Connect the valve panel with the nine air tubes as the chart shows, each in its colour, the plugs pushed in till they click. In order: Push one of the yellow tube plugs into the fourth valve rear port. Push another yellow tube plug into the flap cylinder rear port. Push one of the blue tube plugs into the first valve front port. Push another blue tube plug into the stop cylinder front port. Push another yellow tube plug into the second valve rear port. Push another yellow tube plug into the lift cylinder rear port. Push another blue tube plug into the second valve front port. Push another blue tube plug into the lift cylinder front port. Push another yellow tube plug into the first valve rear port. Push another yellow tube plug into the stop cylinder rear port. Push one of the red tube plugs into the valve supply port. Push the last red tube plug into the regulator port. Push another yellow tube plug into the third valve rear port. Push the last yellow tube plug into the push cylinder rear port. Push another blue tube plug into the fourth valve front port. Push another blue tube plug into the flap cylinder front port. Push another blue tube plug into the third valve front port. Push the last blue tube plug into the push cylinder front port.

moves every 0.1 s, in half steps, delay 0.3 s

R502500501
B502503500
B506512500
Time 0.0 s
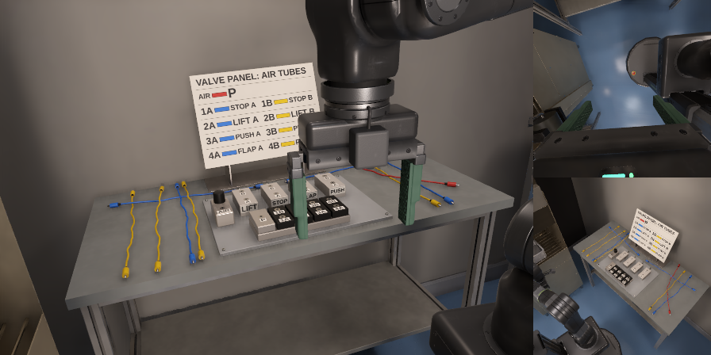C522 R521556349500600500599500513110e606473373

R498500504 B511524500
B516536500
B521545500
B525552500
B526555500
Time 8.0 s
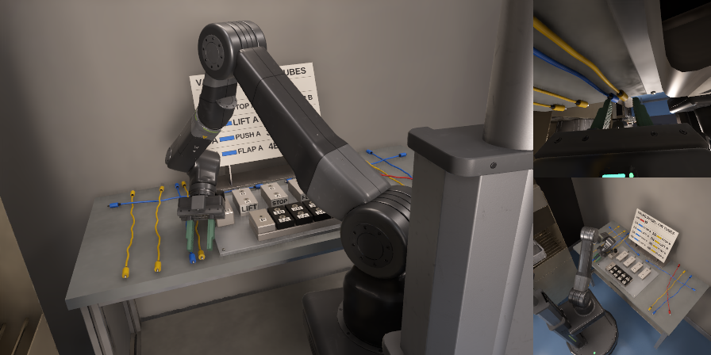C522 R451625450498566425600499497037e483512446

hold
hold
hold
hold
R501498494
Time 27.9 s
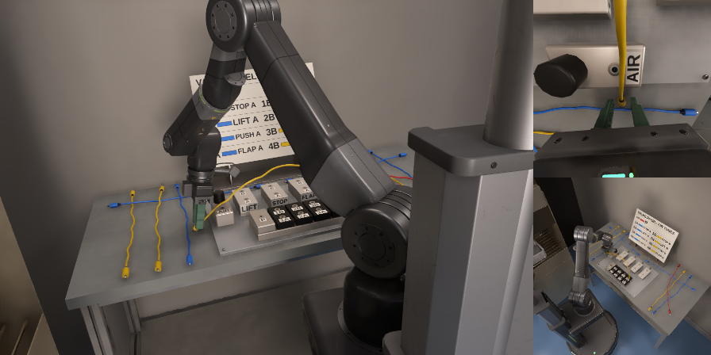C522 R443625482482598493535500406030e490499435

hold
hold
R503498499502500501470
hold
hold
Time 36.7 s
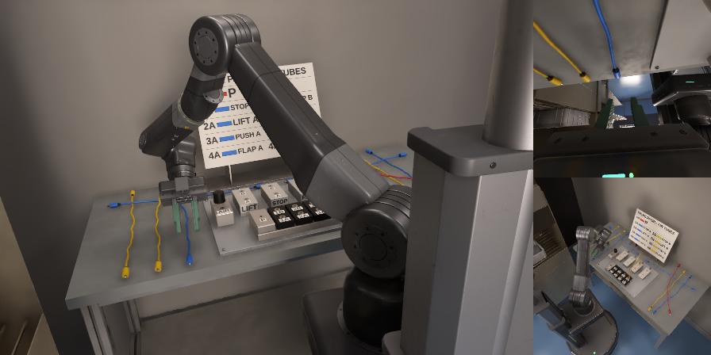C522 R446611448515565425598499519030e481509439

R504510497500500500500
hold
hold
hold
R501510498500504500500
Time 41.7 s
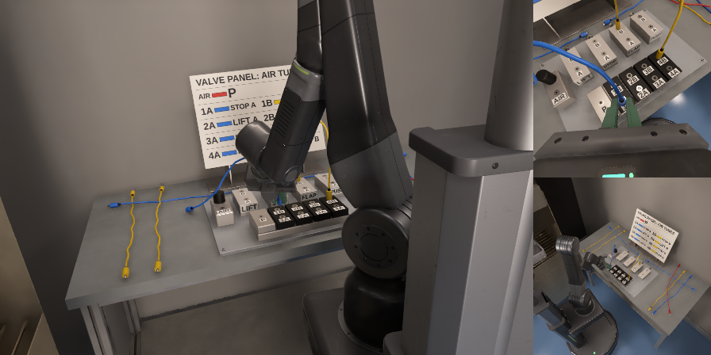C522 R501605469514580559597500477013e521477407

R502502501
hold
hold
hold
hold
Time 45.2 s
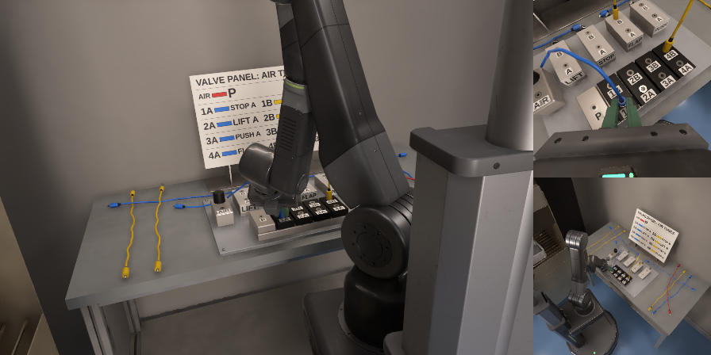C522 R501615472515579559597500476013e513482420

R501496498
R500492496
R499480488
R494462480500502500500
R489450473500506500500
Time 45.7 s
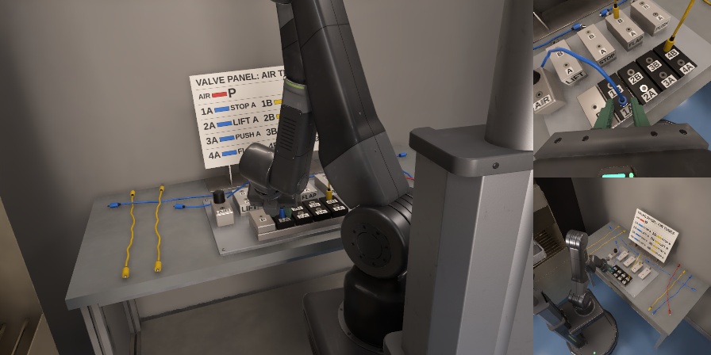C522 R501615472514580559597500476030e513482420

R481446471497514501500
R473450478493522501500
R464460487487532505500
R455474496481540508500
R447484510474546512500
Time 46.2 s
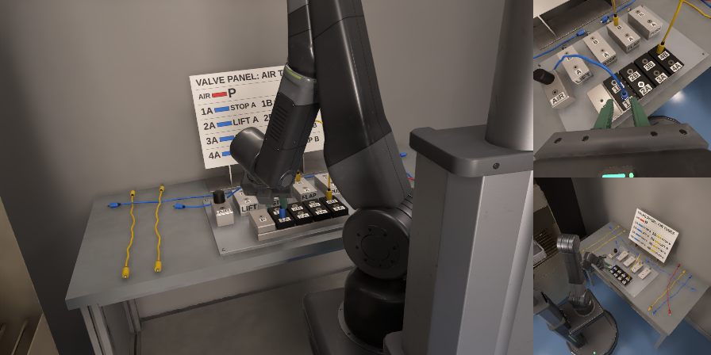C522 R498605466517580557596501471030e519477406

R439490522469548519500
R435494534468550525500
R431494543470550530500
R424496553470550535500
R418498561472550540500
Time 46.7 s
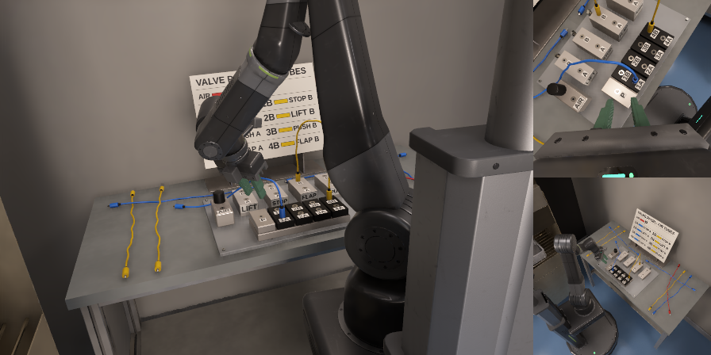C522 R484598467525591532579500438030e516478405

R412502569478552543500
R407506575480552546500
R404510581484552548500
R405514583490550549500
R407520584496550551500
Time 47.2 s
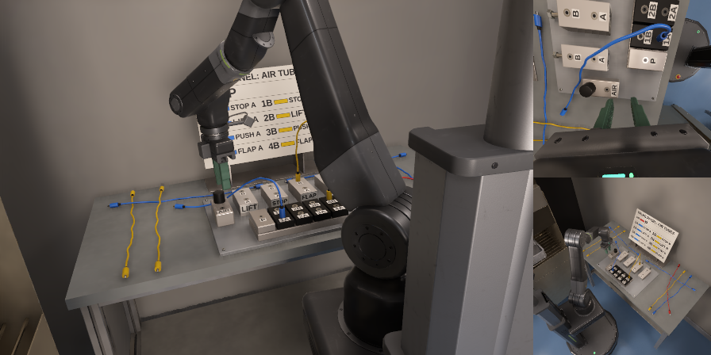C522 R462597482499600500541500409030e507484421

R411526584500550551500
R415530581504548548500
R426536571508544544500
R446546554508536535500
R465552537509524524500
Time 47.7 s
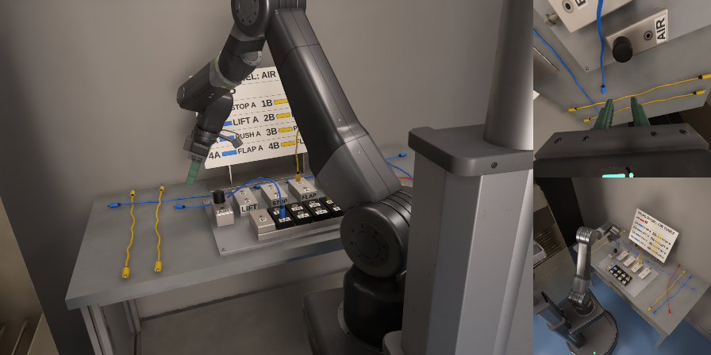C522 R436602505454589502494500400030e501495438

R482550520507514514500
R494540508
R500524500501502503500
R502512496
hold
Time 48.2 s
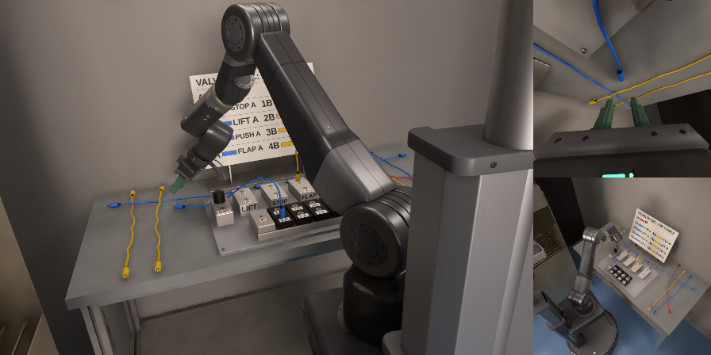C522 R422614519435573522467500406030e494506448

hold
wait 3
R504496497
hold
hold
hold
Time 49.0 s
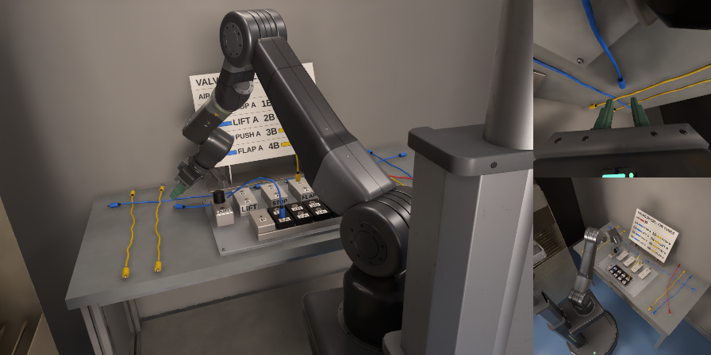C522 R421618519435572523466499406030e493508450

R504504495502504501500
R507512494502506501500
R508520493501506503500
R507528494501506503500
R505530498
R503526499
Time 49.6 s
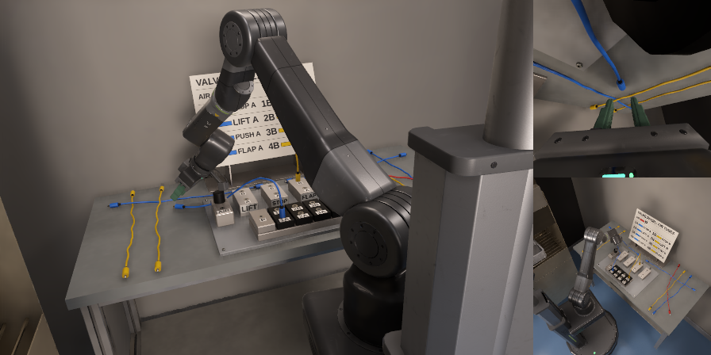C522 R422619519435572525464500407030e493507449

R503518499
R501510498
hold
hold
R504498497
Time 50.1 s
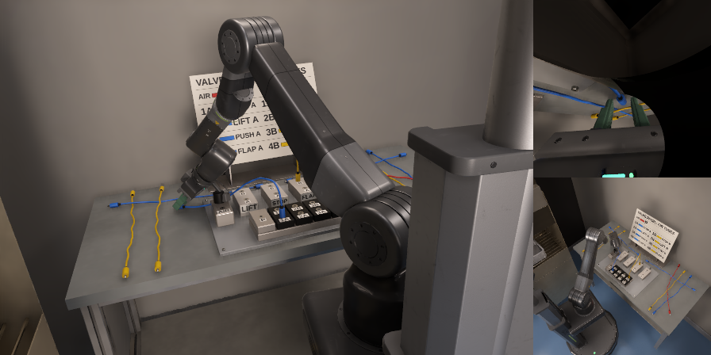C522 R423627518435571527462500408030e491511452

hold
R503498499500500500470
hold
hold
hold
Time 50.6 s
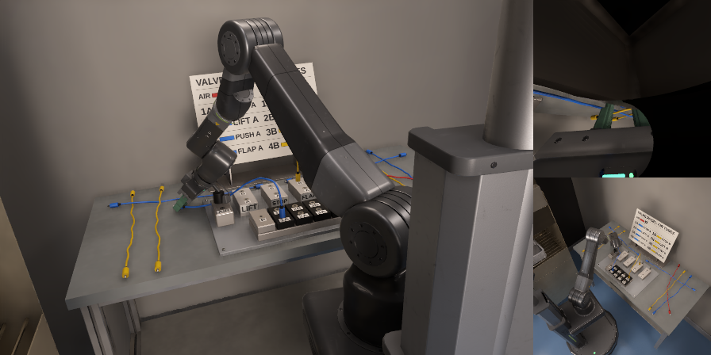C522 R423627518435571527462500408030e491511453

hold
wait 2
R501490498
R504480497
R508460497498498495500
R512442497496494489500
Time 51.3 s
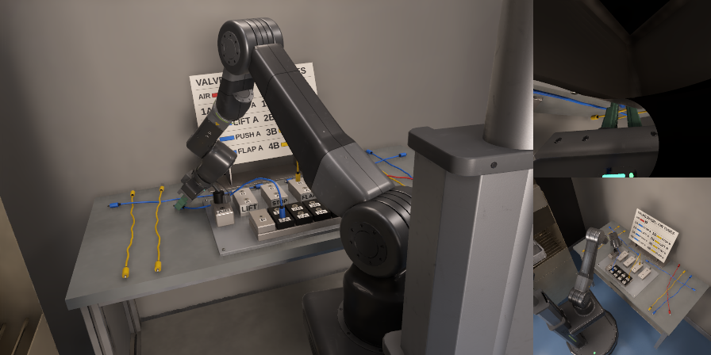C522 R423627518435571527462500408014e491511453

R526432497492488479500
R545434495489486468500
R570438493486488456500
R588442491484490446500
R599448492484494441500
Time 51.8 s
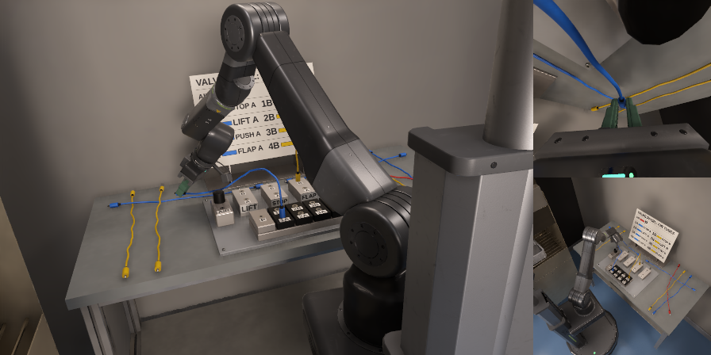C522 R427614518442579519468500405014e494505447

R605454492483500437500
R613462491484504435500
R617468491482504436500
R618480489480506435500
R616492489478506434500
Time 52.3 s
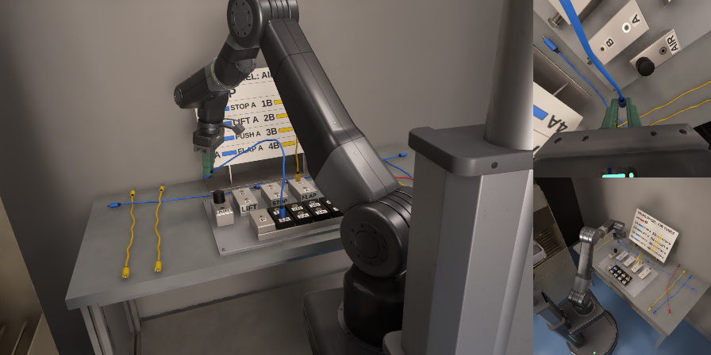C522 R452600516489599503473500404014e498499442

R608502487478506434500
R596510488479508437500
R580528485481506447500
R565546484484506459500
R552552485490504475500
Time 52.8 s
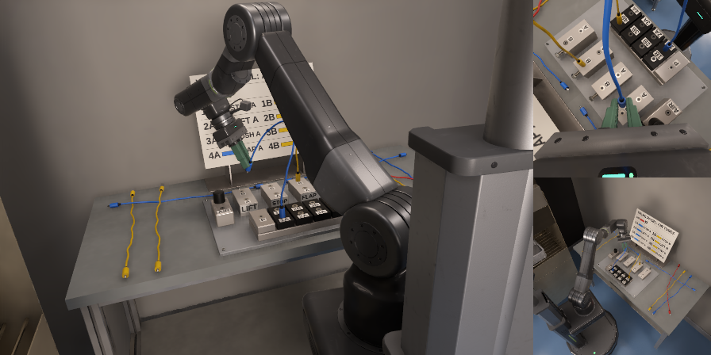C522 R481597514545588484467500406014e495505448

R537548487494502488500
R522532491500500496500
R512516494
R505506498
hold
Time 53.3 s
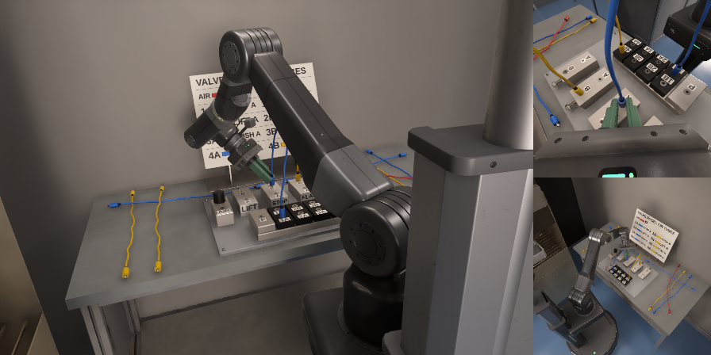C522 R495609510566570474463500407014e491516457

hold
hold
R505506498
R507512499
R507512499
R507508499
